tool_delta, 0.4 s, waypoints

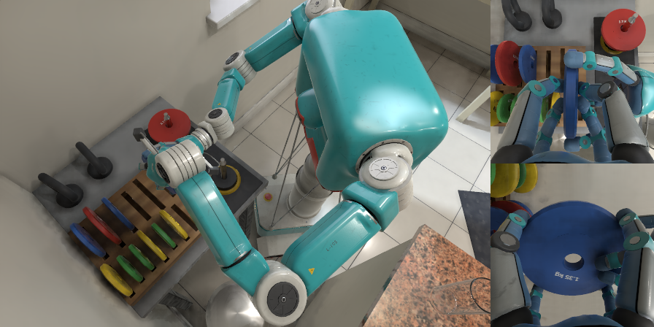R -201 688 337, -67 -1 -74, -32 -89 31, 123, tips 0 -68 123, 70 0 123, 0 69 123, -67 0 123. L -197 649 331, -43 82 37, 3 -40 92, 17, tips 0 13 123, 16 0 123, 0 -18 122, -14 0 122. Base. Camera 1670, 2 88 47, 100 -2 0

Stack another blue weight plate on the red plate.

R501500499500500500481t500532503i451500500m499451498r548500499 L500501498500500500485t501481488i468501476m503529480r528501480 B500500500
